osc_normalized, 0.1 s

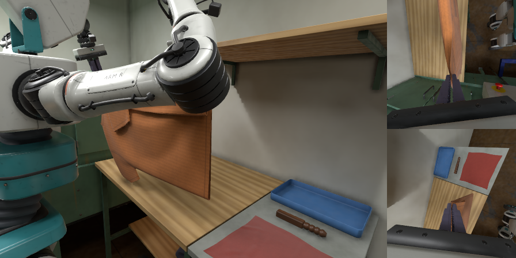R 395 -371 1249, 52 -1 -85, -85 1 -52, 4. L 412 252 1252, 31 -1 -95, -95 1 -31, 7. Base. Camera -116 -722 1257, 78 60 -21, 61 -79 3

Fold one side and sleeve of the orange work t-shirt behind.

[-0.040, -0.001, 0.048, 0.005, -0.024, 0.001, 0.95, -0.041, -0.002, 0.047, 0.003, -0.014, 0.000, 0.88, 0.000, 0.000, 0.000]
